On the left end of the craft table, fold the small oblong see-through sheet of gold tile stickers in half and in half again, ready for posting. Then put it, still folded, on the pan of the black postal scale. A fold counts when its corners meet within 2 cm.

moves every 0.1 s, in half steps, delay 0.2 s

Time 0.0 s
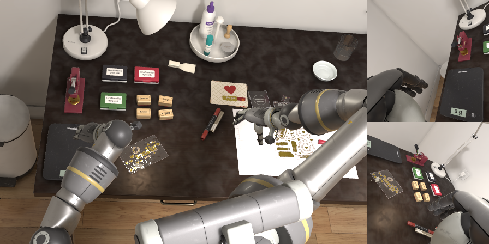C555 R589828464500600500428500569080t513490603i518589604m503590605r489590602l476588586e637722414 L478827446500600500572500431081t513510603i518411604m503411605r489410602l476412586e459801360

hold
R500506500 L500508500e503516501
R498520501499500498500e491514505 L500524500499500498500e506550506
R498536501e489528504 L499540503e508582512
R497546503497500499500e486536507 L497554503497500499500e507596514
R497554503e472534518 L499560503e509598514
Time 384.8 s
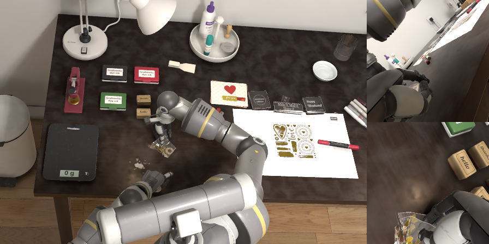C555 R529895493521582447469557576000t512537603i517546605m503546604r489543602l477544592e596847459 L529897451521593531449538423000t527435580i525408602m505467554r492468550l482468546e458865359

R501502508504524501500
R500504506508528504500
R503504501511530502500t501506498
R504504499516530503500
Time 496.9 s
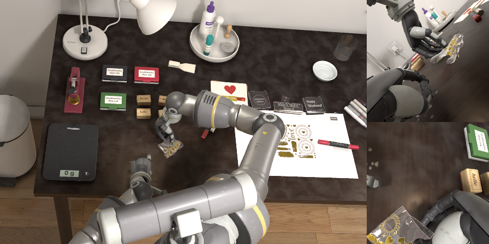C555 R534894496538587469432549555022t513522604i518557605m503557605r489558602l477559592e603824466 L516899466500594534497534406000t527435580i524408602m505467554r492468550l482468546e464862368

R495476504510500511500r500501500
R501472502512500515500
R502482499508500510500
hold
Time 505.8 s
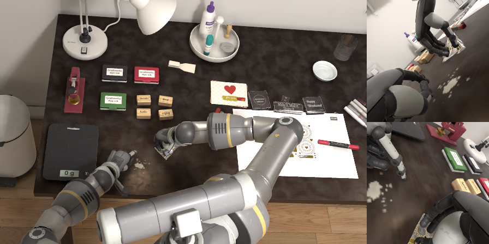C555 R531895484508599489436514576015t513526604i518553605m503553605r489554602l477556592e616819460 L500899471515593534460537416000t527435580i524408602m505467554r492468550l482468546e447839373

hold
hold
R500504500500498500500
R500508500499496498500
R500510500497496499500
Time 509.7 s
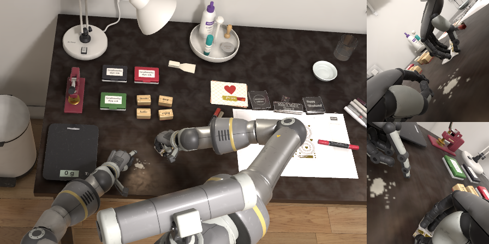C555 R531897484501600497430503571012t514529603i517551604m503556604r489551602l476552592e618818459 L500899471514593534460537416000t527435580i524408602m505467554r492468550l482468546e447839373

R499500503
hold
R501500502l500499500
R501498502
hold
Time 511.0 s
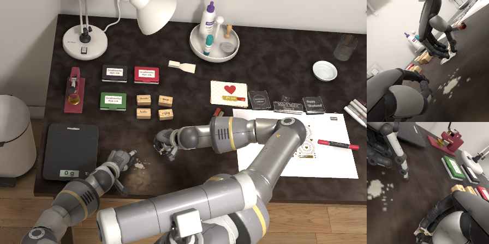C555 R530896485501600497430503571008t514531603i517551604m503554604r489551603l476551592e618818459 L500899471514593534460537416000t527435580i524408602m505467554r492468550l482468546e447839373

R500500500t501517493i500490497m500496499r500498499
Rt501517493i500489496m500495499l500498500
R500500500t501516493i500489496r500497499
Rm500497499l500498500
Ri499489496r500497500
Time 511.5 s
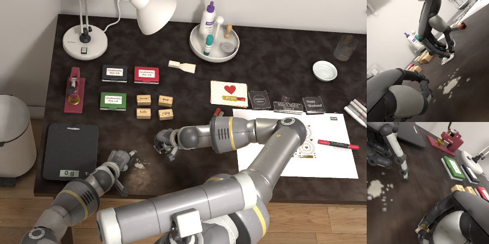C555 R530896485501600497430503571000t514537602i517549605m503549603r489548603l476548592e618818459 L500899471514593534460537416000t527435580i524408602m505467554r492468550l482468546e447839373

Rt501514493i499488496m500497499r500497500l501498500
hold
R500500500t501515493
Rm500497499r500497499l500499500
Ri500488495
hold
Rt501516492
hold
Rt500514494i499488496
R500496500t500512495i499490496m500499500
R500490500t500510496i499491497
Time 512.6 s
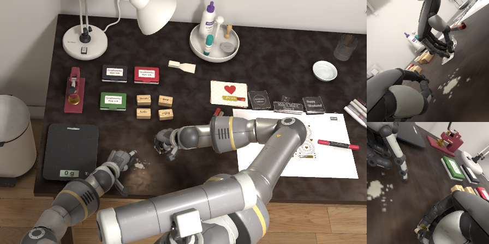C555 R530896485501600497430503571000t515536602i518548605m503548603r489546602l477546592e618818459 L500899471514593534460537416000t527435580i524408602m505467554r492468550l482468546e447839373

R498486501t499509497r500498500l500499500
R498484501t499508497i499492497
R500482500t499507498i499493498m500500501r500498500
R502482499
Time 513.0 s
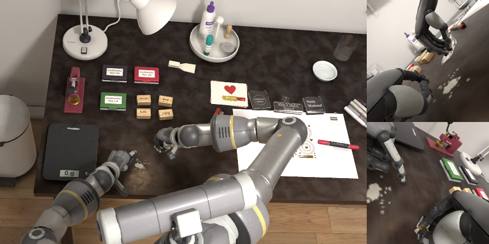C555 R530892485501600497430503571000t514536603i518548605m503547603r489545603l477546592e618817459 L500899471514593534460537416000t527435580i524408602m505467554r492468550l482468546e447839373

R502484499
R500486500r500498499l500499500
R498492501i500492498
hold
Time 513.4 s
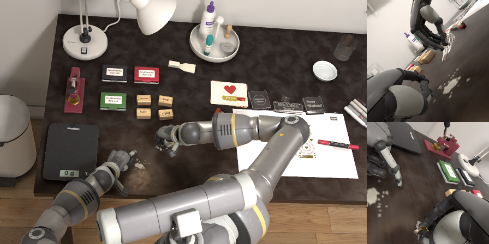C555 R530889485501600497430503571000t514536603i517548606m503547604r489545603l477545592e619815458 L500899471514593534460537416000t527435580i524408602m505467554r492468550l482468546e447839373

Rm500499500r501498500l500499500
R500500500
Rr500498500l500499500
hold
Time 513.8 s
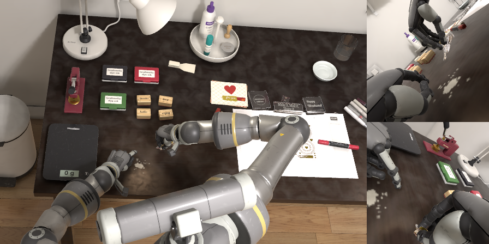C555 R530889485501600497430503571000t514535603i518547606m503547604r490544603l477544592e619815458 L500899471514593534460537416000t527435580i524408602m505467554r492468550l482468546e447839373

Rr500498499
R502500499
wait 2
R501498497512502509500 L508500504
R504496494522504520500 L517500505500496500500
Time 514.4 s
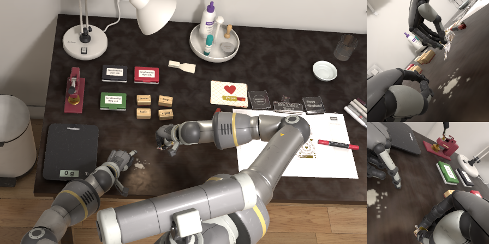C555 R531889485501600497430503571000t514535603i518547606m503547604r489543602l477544592e619815458 L500899471514593534460537416000t527435580i524408602m505467554r492468550l482468546e447839373

R509498488527506522500 L523500505
R509502488529506522500 L525498504500496500500
R507504491528504524500 L525498506500494500500
R507506491528504524500 L527498505
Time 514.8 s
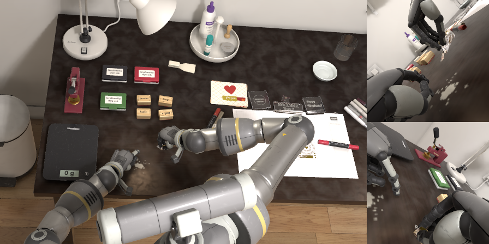C555 R531889483486598516434479572000t514535603i518547606m503547604r489543602l477544592e622812456 L504899472514593535462537415000t527435580i524408602m505467554r492468550l482468546e450843374

R507508489528504524500 L525498504500496500500
R507510489528504524500 L520500503500494500500
R507514489525502523500 L518500504
R507516491522500520500 L516500503e511500507
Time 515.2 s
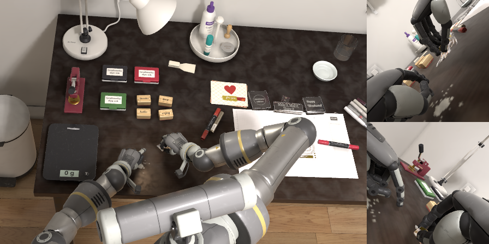C555 R533890482470588536443453567000t514535603i518547606m503547604r489542602l477543592e623815455 L510899473512593535466537414000t527435580i524408602m505467554r492468550l482468546e454848374

R506518494517500513500 L508500504
R506520494512500509500
R504518494508500506500
R502514495506500504500
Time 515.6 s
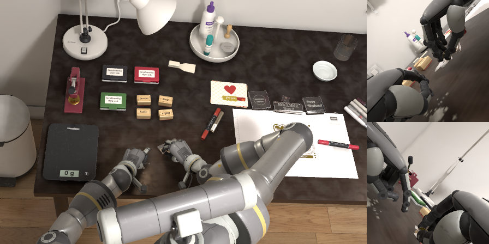C555 R534894480461579547449438560000t514535603i518547606m503547604r489542602l477543592e622821455 L512898474512593535466537414000t527435580i524408602m505467554r492468550l482468546e456847375

R501510497
R501506497
R502504499
hold
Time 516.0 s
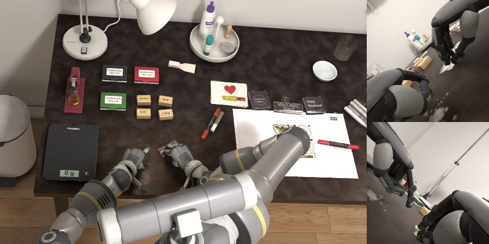C555 R534896480459577550450436558000t514535603i518547606m503547604r489542602l477543592e621824454 L512898474512593535466537414000t527435580i524408602m505467554r492468550l482468546e456847375

hold
hold
L519500506498502494500
L539500514496504489500e524500519
L546502516495506487500e529504522
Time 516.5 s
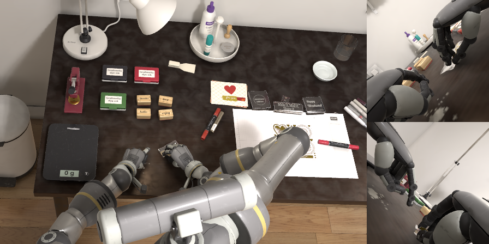C555 R534896480459577549450436558000t514535603i518547606m503547604r489542602l477543592e622824454 L512899474513593535466537414000t527435580i524408602m505467554r492468550l482468546e456847376

L539508514495506487500e528504520
L529512509497504491500e525510510
L518516504e522516501
L510516499e516518497
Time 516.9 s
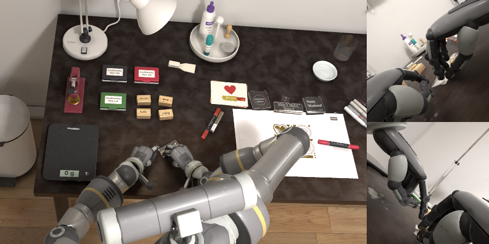C555 R534896480459577549450436558000t514535603i518547606m503547604r489542602l477543592e621824454 L521900477523592531466537414000t527435580i524408602m505467554r492468550l482468546e463848380

L504512499e511514494
L500512500e509514495
L500510500e507512495
L500508500e504508499
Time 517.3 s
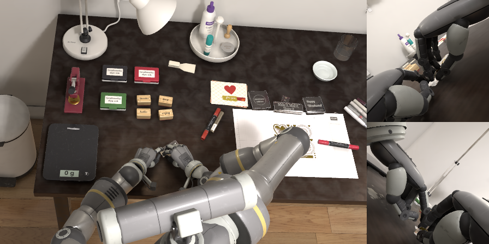C555 R534896480459577549450436558000t514535603i518547606m503547604r489542602l477543592e621824454 L523903477524592531466538414000t527435580i524408602m505467554r492468550l482468546e465852379

Le502502499
hold
hold
hold
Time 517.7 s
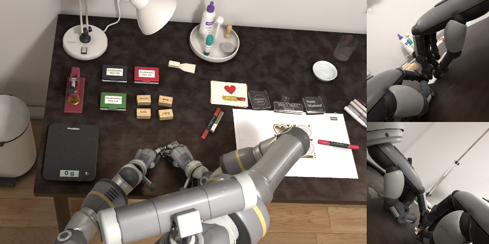C555 R534896480459577549450436558000t514535603i518547606m503547604r489542602l477543592e621824454 L523904477524592531466538414000t527435580i525407601m505467554r492468550l482468546e466853378

R500498500t500505499i499495498r500501500l500501500
R499496498497500499500t499497500i500500499m500503501r500506500l500505500 Li499502501
R501494497t499495501i500501499m500502501r500506500l500506500
R503494497497500497500t499491501i500505500m500505501r500507500l500508500 Li499503501
R505496496497500497500t500495501i500503500m500501500r500503500l500504500
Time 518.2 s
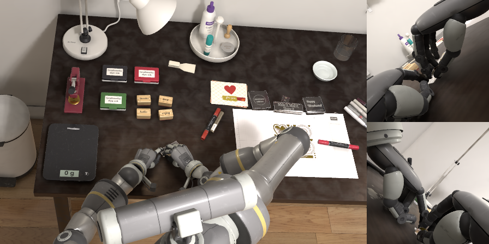C555 R534895479460578549450437559002t513533604i518547605m503548605r489547602l477547592e622823454 L523904477524592531466538414000t527435580i524406601m505467554r492468550l482468546e466853378

R504496494t500495500i500504500m500504500r500505500l500505500
R507498491t500499500i500501500m500501500r500502500l500502500 Li499504502
R509496490t500496500i500504500m500504500r500505500l500505500
R511494488t500499500i500501500m500501500r500501500l500502500 Li499505502
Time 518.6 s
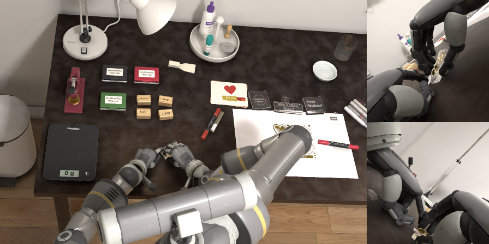C555 R535895478461579547449438560012t512527604i518551605m503551605r489552602l477553592e622821454 L524904477524592531466538414000t527435580i524406601m505467554r492468550l482468546e466853378

R512492487497500497500t500496500i500504500m500504500r500504500l500504500
R511488488494500494500t500493500i500507500m500507500r500507500l500506500
R507480491488500491500l500507500 Li499505501
R506474494488500489500
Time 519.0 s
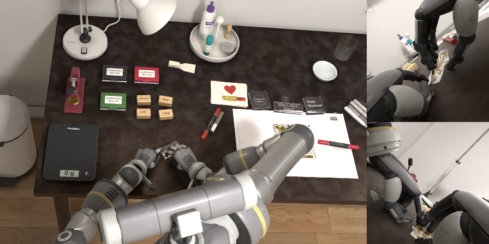C555 R538893475462581545448441562021t512523605i518556605m503556605r489557602l477558592e624817454 L524903477524592531466538414000t527435580i524407602m505467554r492468550l482468546e466853378

R504470494488500489500l500502500
R503472497488500489500
R502482499491500493500 Li500505502
hold
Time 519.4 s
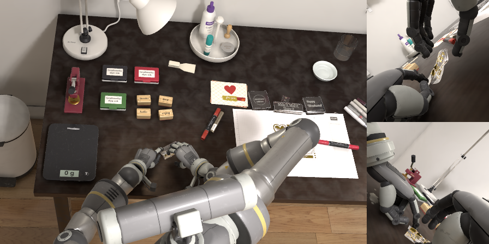C555 R540887474469587537443452567029t512518605i518560605m503560605r489561602l477563592e625808454 L524904477524592531466538414000t527435580i524407601m505467554r492468550l482468546e466853378

R500500500
hold
Li499505502
L499498498
L499494498
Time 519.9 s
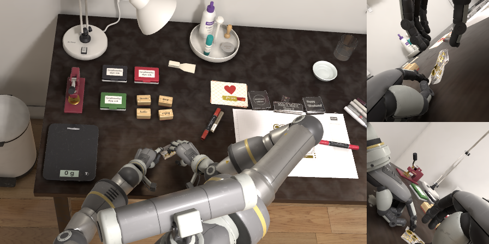C555 R540886473470588536443453568029t512518605i518560605m503560605r489561602l477563592e626807454 L523903477524592531466538414000t527435580i524408602m505467554r492468550l482468546e466853378

L498490501
L498486501
L497482499i500500501
L494480496i500497499
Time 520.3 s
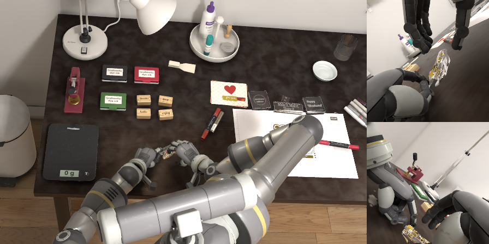C555 R540886473470588536443453568029t512518605i518560605m503560605r489561602l477563592e626807454 L523901477524592531466538414000t527435580i524412603m505467554r492468550l482468546e465852378

L485482493i501496498
L477486489
L464494487
L456502484
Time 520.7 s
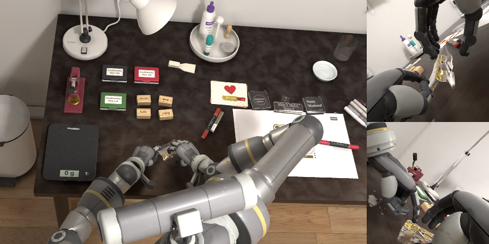C555 R540886473470588536443453568029t512518605i518560605m503560605r489561602l477563592e626807454 L520898475524592531466537414000t527435580i524408602m505467554r492468550l482468546e461850377

L457508486
L462508490
L477504495
L493502498
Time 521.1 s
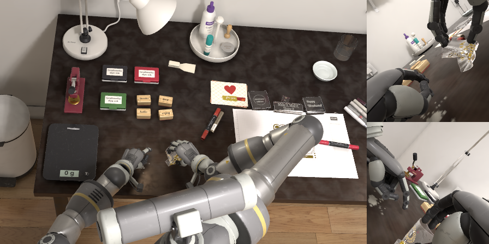C555 R540886473470588536443453568029t512518605i518560605m503560605r489561602l477563592e626807454 L511898472524592531466537414000t527435580i524408602m505467554r492468550l482468546e454848373

hold
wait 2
Rt500497501i499504501m500497498r500499500
Rt500488502i498514502m501486489r501489494l501495499
Rt500479500i496523500m501478474r502475479l503482492
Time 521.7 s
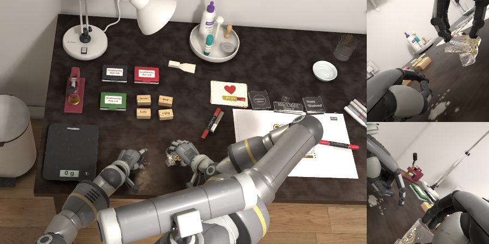C555 R540886473470588536443453568031t512516605i517563606m503558604r489560602l477563592e626807454 L510899472524592531466537414000t527435580i524408602m505467554r492468550l482468546e454848373

Rt500476498i496523497m502481467r502475463l506470474
Rm501490473r502487465l504477465
Rt501491498m501498486r501496478l501490469
Rm500499494r500500492l500499486
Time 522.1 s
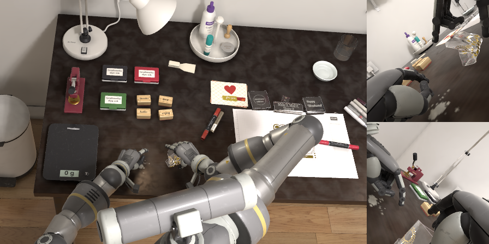C555 R540886473470588536443453568057t512492604i513587604m505536568r492534563l482532561e626807454 L510899472524592531466537414000t527435580i524408602m505467554r492468550l482468546e454848373

Rm500500496r500500495l501500495
R500498500t500501501i500498501l501500497
R499490503491500493500m500501498 L503500497500502500500
R496480506482500485500t500507502i500493502m500500498r500500498 L506500494499504498500
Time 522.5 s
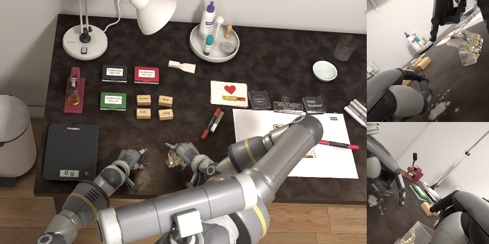C555 R540886473470588536443453568059t513490603i513588604m505536563r492534557l483532551e626807454 L510899472524592531466537414000t527435580i524408602m505467554r492468550l482468546e454848373

R493476509478500480500t500503501i500498501m500500499r500500499
R491478512475500477500t500504500i500496500 L501500497500502500500
R491482512472500476500t500503500i500497500
R489486512470500476500t500505499i500497499 L502500499
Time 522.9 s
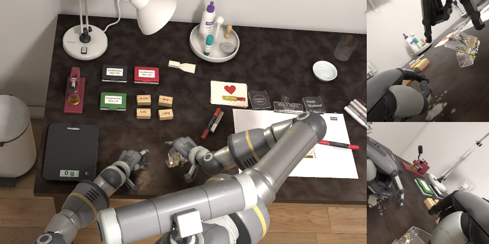C555 R539882475484596521438473574051t513495605i513582606m505536562r492534555l482532550e626801453 L511899471525592530464537414000t527435580i524408602m505467554r492468550l482468546e453846373

R489490512470500476500i500496499 L511502490499506498500
R489494512472502476500t500504500i500495499 L522504477498514494500
R489498512472502476500t500506500i500499499 L529506473498516494500
R489502512470500476500t500506500i500497499 L533506473499516496500
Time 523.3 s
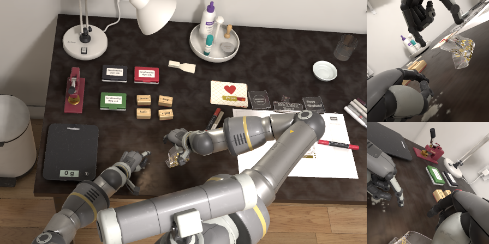C555 R537879477504600497436505577041t513501604i513574606m505536562r492534555l482532550e624803455 L514899468529592527459538417000t527435580i524408602m505467554r492468550l482468546e452844374

R489504510471500478500i500497500 L534508477497514497500
R491506510473500478500t500505500i500495500 L532508482497510497500
R493508509475500477500i500494500e462550520 L530504489
R494510506476500479500t500505500i500494500 L525502498499502498500
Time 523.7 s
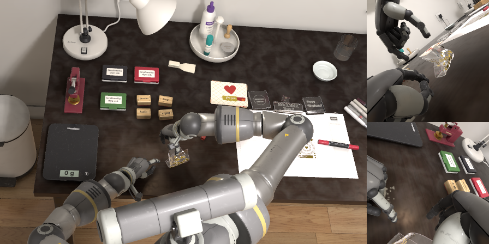C555 R535880479520595476439532573033t513508604i513570605m505536562r492534555l482532550e619816458 L521901463533591523453537420000t527435580i524408602m505467554r492468550l482468546e452840377

R495510504479498482500t500504500i500495500 L513502502
R498510501482498485500t500504500i500495500
R500506500490500491500t500504500i500495500
R500506500t500504500
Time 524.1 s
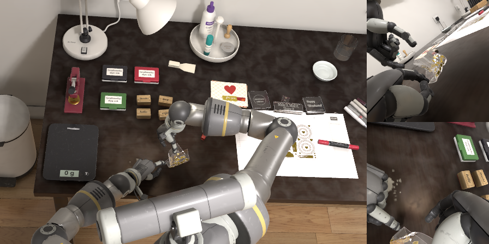C555 R535882479532587463443548567026t513512604i513564605m505536562r492534555l482532550e611824462 L524901463534591523453537420000t527435580i524408602m505467554r492468550l482468546e453842377

Rt500504500
Rt500501500
Rt500505499i500494499m500500499l500501499
Rt499500500i499499500m500500501l500501500
Rt500501500i500499500 L503500501
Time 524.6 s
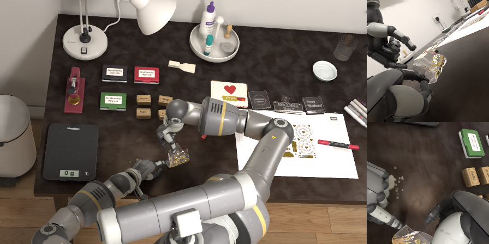C555 R535882479533587462444550566017t513518604i513558605m505536561r492534555l482533549e610825462 L524901463534591523453538420000t527435580i524408602m505467554r492468550l482468546e453842377

Ri500502500l500500501 L508498506
L514498510
Rt500501500 L517500511
L512504511
R502504499 L506508506
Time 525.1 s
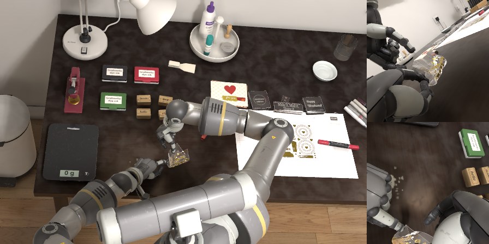C555 R535882479533587462444550566018t513517604i513560605m505536563r492534555l482533550e611825462 L526901465534591523453538420000t527435580i524408602m505467554r492468550l482468546e456842379

R505510496 L503510503
R508514493t500504500i500497500m500500499l500500499 L503512501e509512497
R508518493t500501500i499500500l500499500 L502510499e508516493
R508518493t500501500i500499500 L500508500e504512494
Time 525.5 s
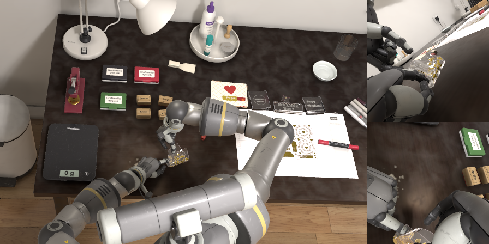C555 R536884479533587462444550566017t513518604i513560605m505536563r492534555l482533550e611824461 L528902466534591523453538420000t527435580i525407602m505467554r492468550l482468546e458844380

R507518491t500505499i500495499m500500499r500500499l500500499 L498508501e503508497
R506516492t500502500i500498500m500500501r500500501l500501500 Li499501501e501506497
R505510496t500502500i500498500r500500501
R504506499t500505499i501495499m500501499r500501499l500500499
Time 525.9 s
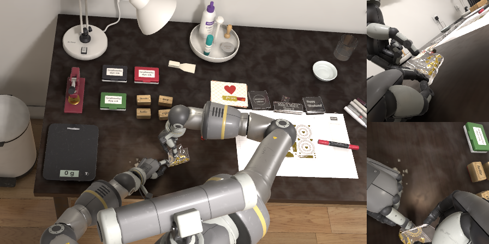C555 R537888477533587462444550566012t513522604i513557605m505536561r492534555l482533550e613824461 L528904466534591523453538420000t527435580i525406601m505467554r492468550l482468546e459845379

Rt500498500i500501500m500501500r500501500l501500500 Li499504501
Rt500502500i500498500 Li499504502
Rt499497501i499502501m500500501r500500501l500500501 Li499504502
Rt500502500i500499500 Li499505502
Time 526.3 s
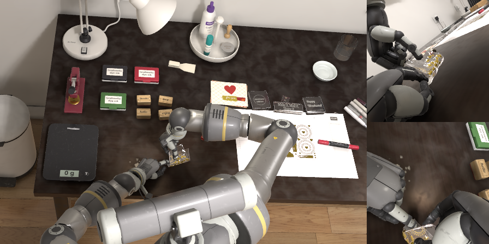C555 R538889476533587462444550566010t513524604i513555605m505537562r492534555l483533550e613824460 L528904466534591523453538420000t527435580i525405601m505467554r492468550l482468546e458846379

R501502502493506505500t500500501
R503504503485512512500t500501500i500499500 Li498506501
R503502503482514515500t500505499i500495499m500500499r500500499l500500499
R503502503482514515500t500502500i499500500m500500501r500499500l501500500 Li498506502
R503502503487510511500t500503500i500497500
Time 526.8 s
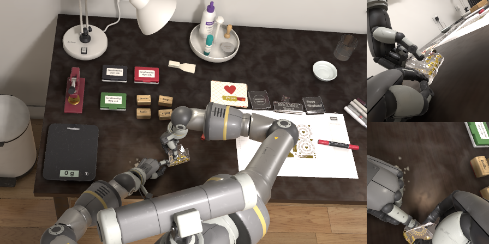C555 R538889476526585454445552566009t513524604i513555605m505537562r492534555l482533550e615822460 L528904466535591523453538420000t527435580i524407601m505467554r492468550l482468546e458846379

R503502501494504506500t500502501i500498501m500500501
Rt500503500
R500500500t500504500i501496500 Li499506502
Rt500503499m500500499
